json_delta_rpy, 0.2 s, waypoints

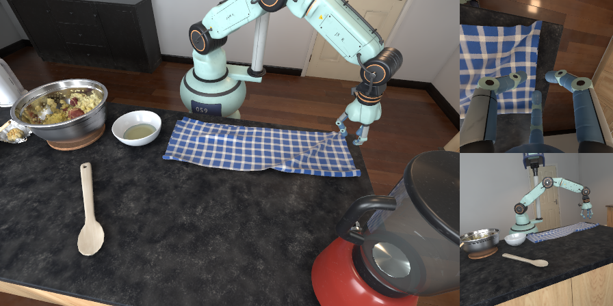R 302 572 71, -11 15 -98, 37 92 10, 35, tips 0 -26 147, 22 13 146, -22 13 147. Camera 944 243 570, -69 -9 -72, -17 99 3

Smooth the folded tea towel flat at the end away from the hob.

{"arm": {"position": {"x": 45.3, "y": -17.0, "z": -5.2}, "rotation": {"roll": -5.3, "pitch": -4.2, "yaw": 1.2}, "grip": 0.24, "thumb": {"thumb_x": 0.0, "thumb_y": 0.8, "thumb_z": 0.1}, "index": {"index_x": 1.1, "index_y": 0.5, "index_z": 0.2}, "middle": {"middle_x": -0.6, "middle_y": 0.3, "middle_z": 0.0}}}
